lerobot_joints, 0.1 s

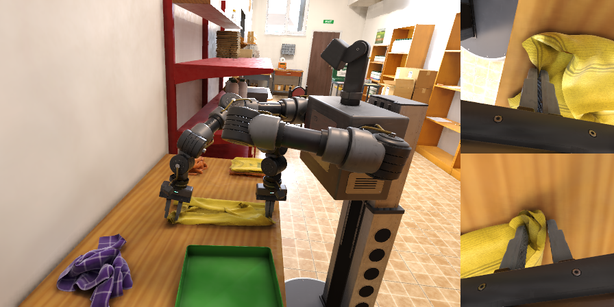R joints 96 -9 -125 56 -53 15 -102, 653 14 827, 20 9 -98, 98 -10 19, 28. L joints 98 -13 -114 126 -64 -8 130, 285 -4 819, 0 0 -100, 100 -9 0, 2. Torso joints 682. Base. Camera 526 892 1414, -8 -93 -36, -100 7 4
{"right_j1.pos": 95.8, "right_j2.pos": -9.3, "right_j3.pos": -124.9, "right_j4.pos": 56.3, "right_j5.pos": -52.6, "right_j6.pos": 14.7, "right_j7.pos": -101.9, "right_grip.pos": 25, "left_j1.pos": 98.3, "left_j2.pos": -13.0, "left_j3.pos": -113.6, "left_j4.pos": 126.1, "left_j5.pos": -64.4, "left_j6.pos": -7.8, "left_j7.pos": 130.5, "left_grip.pos": 2, "t1.pos": 682.3, "forward.pos": 0.0, "left.pos": 0.0, "turn_left.pos": 0.0}

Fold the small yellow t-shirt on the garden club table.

{"right_j1.pos": 96.8, "right_j2.pos": -9.5, "right_j3.pos": -124.8, "right_j4.pos": 56.0, "right_j5.pos": -53.7, "right_j6.pos": 16.3, "right_j7.pos": -102.1, "right_grip.pos": 25, "left_j1.pos": 98.3, "left_j2.pos": -13.0, "left_j3.pos": -113.6, "left_j4.pos": 126.1, "left_j5.pos": -64.4, "left_j6.pos": -7.8, "left_j7.pos": 130.6, "left_grip.pos": 0, "t1.pos": 682.4, "forward.pos": 0.0, "left.pos": 0.0, "turn_left.pos": 0.0}
